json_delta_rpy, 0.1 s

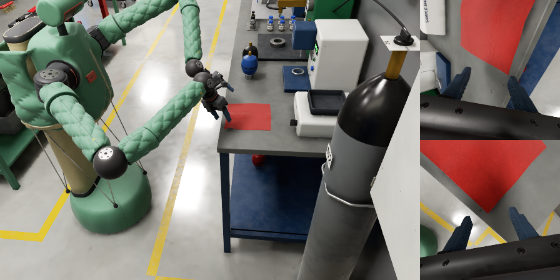R 815 -185 924, 36 9 -93, 80 -54 25, 66. L 813 13 928, 70 7 -71, -71 0 -71, 66. Camera 954 -1377 1813, -13 75 -65, 99 13 -5

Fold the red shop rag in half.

{"right": {"position": {"x": -1.7, "y": 1.7, "z": 1.4}, "rotation": {"roll": -4.1, "pitch": -3.9, "yaw": 4.4}, "grip": 0.61}, "left": {"position": {"x": -1.9, "y": -0.2, "z": 0.8}, "rotation": {"roll": -0.4, "pitch": 0.0, "yaw": -0.3}, "grip": 0.61}}
